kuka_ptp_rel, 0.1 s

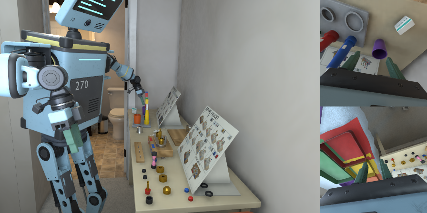R joints 97 93 -92 126 -95 74 -166, 344 -424 1046, 24 9 -97, -34 94 0, 33. L joints 89 119 -120 68 128 -42 -44, 49 824 914, 32 14 -94, -42 91 -1, 76. Torso joints 516. Base. Camera 761 -937 1317, -29 93 -22, 95 31 4

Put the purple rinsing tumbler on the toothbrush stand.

R: PTP_REL {A1 0.00, A2 0.08, A3 0.00, A4 0.05, A5 0.01, A6 -0.02, A7 -0.03}
L: PTP_REL {A1 3.18, A2 -1.65, A3 -3.23, A4 -3.49, A5 1.42, A6 -0.59, A7 -1.91}
